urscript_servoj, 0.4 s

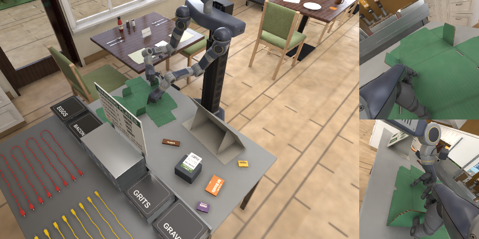R joints 56 25 -64 98 65 -74 -51, 458 -92 836, 11 25 -96, 40 87 27, 32, tips 15 14 108, 16 79 109, 6 43 74, -10 40 66, -22 39 60. L joints -59 33 62 86 -14 -66 -3, 547 39 795, 0 -23 -97, -100 1 0, 66, tips 9 10 123, 14 -99 126, 6 -44 73, -9 -41 64, -21 -39 59. Torso joints 551. Base. Camera 1173 1198 2035, -40 -53 -75, -80 60 0
servoj([0.9807, 0.4394, -1.1176, 1.7036, 1.1269, -1.2901, -0.8975]) # right
rq_move(170) # right
set_thumb([0.015, 0.014, 0.108]) # right
set_index([0.016, 0.079, 0.109]) # right
set_middle([0.006, 0.043, 0.074]) # right
set_ring([-0.010, 0.040, 0.066]) # right
set_little([-0.022, 0.039, 0.060]) # right
servoj([-1.0322, 0.5782, 1.0845, 1.5070, -0.2451, -1.1433, -0.0579]) # left
rq_move(79) # left
set_thumb([0.009, 0.010, 0.123]) # left
set_index([0.014, -0.099, 0.126]) # left
set_middle([0.006, -0.044, 0.073]) # left
set_ring([-0.009, -0.041, 0.064]) # left
set_little([-0.021, -0.039, 0.059]) # left
set_torso([0.551])
set_base([0.000, 0.000, 0.0000])

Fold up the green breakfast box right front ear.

servoj([0.9768, 0.3192, -1.1211, 1.6544, 1.1697, -1.1761, -1.0375]) # right
rq_move(172) # right
set_thumb([0.015, 0.015, 0.108]) # right
set_index([0.015, 0.080, 0.109]) # right
set_little([-0.021, 0.039, 0.060]) # right
servoj([-1.0458, 0.5591, 1.0961, 1.5023, -0.2206, -1.1221, -0.0520]) # left
rq_move(81) # left
set_thumb([0.015, 0.009, 0.124]) # left
set_index([0.015, -0.102, 0.125]) # left
set_base([0.000, 0.000, 0.0001])
